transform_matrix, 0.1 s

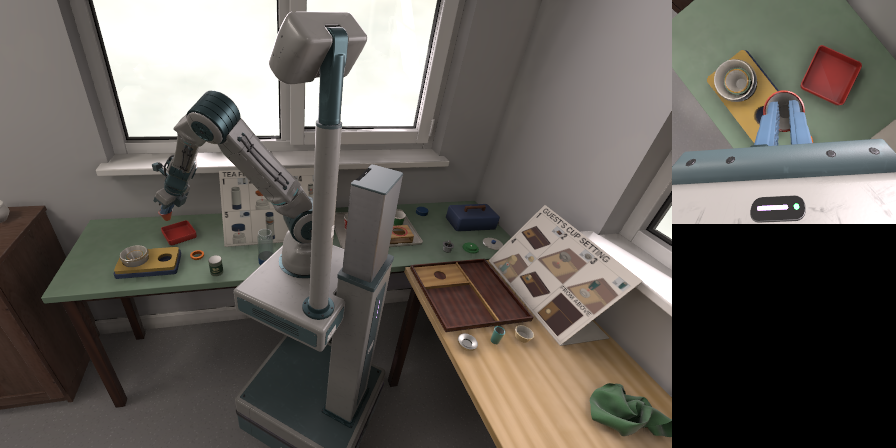R 587 71 204, 50 5 -87, 9 -100 0, 11. Base. Camera -393 771 917, 34 -75 -56, -89 -46 7
matrix: 0.862 0.090 0.499 0.587 0.076 -0.996 0.047 0.071 0.501 -0.002 -0.865 0.204; gripper: 0.011
base: 0.000 0.000 0.000

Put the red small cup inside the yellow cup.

matrix: 0.842 0.223 0.491 0.610 0.192 -0.975 0.112 0.131 0.504 0.000 -0.864 0.162; gripper: 0.016
